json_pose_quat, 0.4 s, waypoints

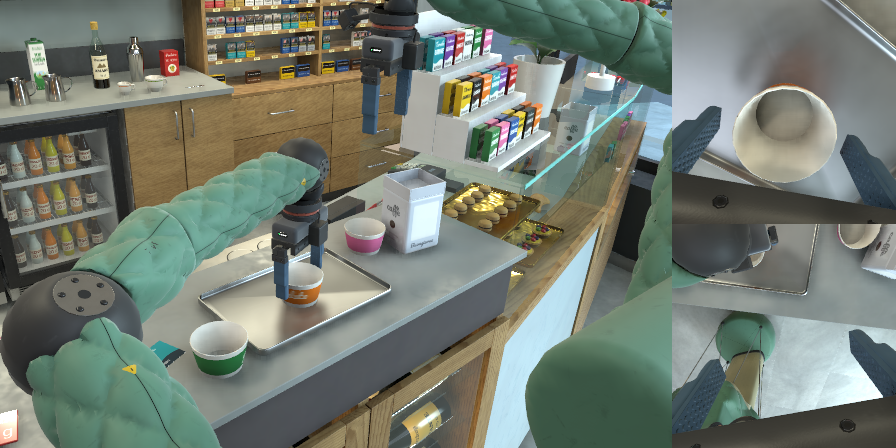R 504 -475 346, 0 0 -100, 0 -100 0, 110. L 621 -420 50, 0 0 -100, 0 -100 0, 106. Camera 162 366 609, 40 -80 -45, -88 -46 4
{"right": {"position": [0.504, -0.475, 0.346], "rotation": [0.001, -1.000, 0.000, 0.001], "gripper": 0.110}, "left": {"position": [0.621, -0.420, 0.050], "rotation": [0.001, -1.000, 0.000, 0.001], "gripper": 0.106}}

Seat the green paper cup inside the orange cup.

{"right": {"rotation": [0.000, -1.000, 0.000, 0.000]}, "left": {"position": [0.621, -0.417, 0.072]}}
